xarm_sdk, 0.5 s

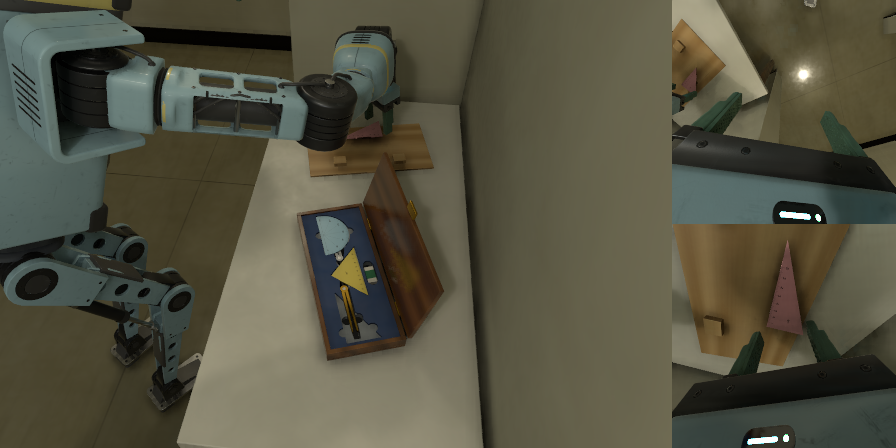R 614 -339 43, 13 -4 -99, 18 98 -2, 60. L 468 -5 305, 0 0 -100, 0 100 0, 110. Base. Camera -165 -944 803, 48 45 -76, 69 -72 0
right.set_servo_cartesian([614.2, -339.4, 43.2, -179.1, 7.8, 169.6])
right.set_gripper_position(462)
left.set_servo_cartesian([467.7, -4.9, 304.7, -180.0, 0.0, -180.0])
left.set_gripper_position(850)
base.move(0.0, 0.0, 0.0)

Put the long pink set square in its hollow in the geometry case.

right.set_servo_cartesian([613.1, -338.4, 27.4, -179.2, 7.7, 169.6])
left.set_servo_cartesian([467.8, -4.9, 304.5, -180.0, 0.0, -180.0])
